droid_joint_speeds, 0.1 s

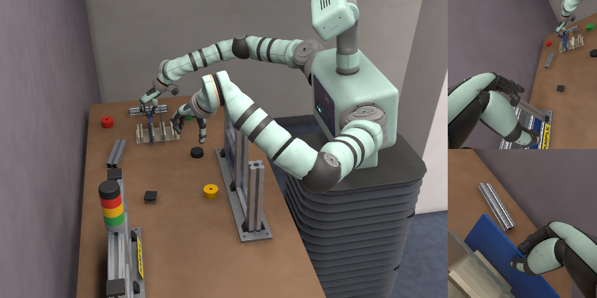R joints 62 68 -63 62 100 -44 12, 639 -454 99, 0 0 -100, 100 9 0, 0, tips 13 33 104, 17 45 105, 4 44 103. L joints 89 70 -43 90 133 -95 29, 544 199 428, -3 -9 -100, -69 72 -4, 63, tips 5 -4 104, 18 -84 106, 3 -75 106. Torso joints 217. Base. Camera 656 1269 1142, -15 -80 -58, -98 18 0

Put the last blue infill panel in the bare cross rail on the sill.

[0.19, 0.23, 0.05, 0.26, 0.07, -0.32, 0.24, 1.00, 0.000, 0.000, 0.000, 0.000, 0.000, 0.000, 0.000, 0.000, 0.000, 0.00, 0.00, 0.00, 0.00, 0.00, 0.00, 0.00, 0.22, 0.000, 0.000, 0.000, 0.000, 0.000, 0.000, 0.000, 0.000, 0.000, 0.000, 0.000, 0.000, 0.00]
